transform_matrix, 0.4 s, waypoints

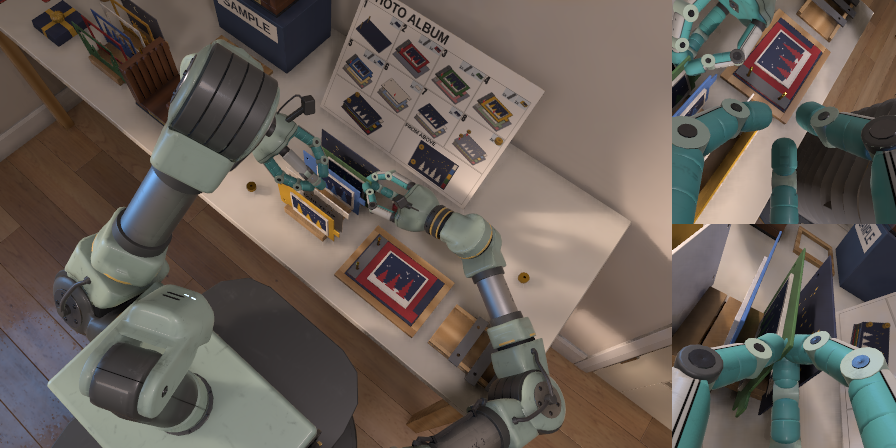R 526 97 908, 0 96 -27, 100 0 0, 0, tips 0 -8 146, 6 4 145, -4 4 146. L 408 139 1035, 17 -73 -67, -38 -67 63, 19, tips 0 18 147, 15 -9 147, -15 -9 147. Base. Camera 84 -161 1802, 33 26 -91, 65 -76 2
right matrix: -0.003 1.000 -0.004 0.526 0.273 0.005 0.962 0.097 0.962 0.002 -0.273 0.908; gripper: 0.000; thumb: 0.000 -0.008 0.146; index: 0.006 0.004 0.145; middle: -0.004 0.004 0.146
left matrix: 0.907 -0.384 0.171 0.408 -0.148 -0.673 -0.725 0.139 0.393 0.633 -0.667 1.035; gripper: 0.019; thumb: 0.000 0.018 0.147; index: 0.015 -0.009 0.147; middle: -0.015 -0.009 0.147
base: 0.000 0.000 0.000

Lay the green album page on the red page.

right matrix: -0.004 1.000 -0.003 0.525 0.273 0.004 0.962 0.042 0.962 0.003 -0.273 0.965; gripper: 0.041; thumb: 0.000 0.021 0.124; index: -0.028 -0.016 0.111; middle: 0.028 -0.016 0.110
left matrix: 0.907 -0.384 0.171 0.408 -0.148 -0.673 -0.725 0.139 0.393 0.632 -0.668 1.035; gripper: 0.020; index: 0.016 -0.009 0.147; middle: -0.016 -0.009 0.147
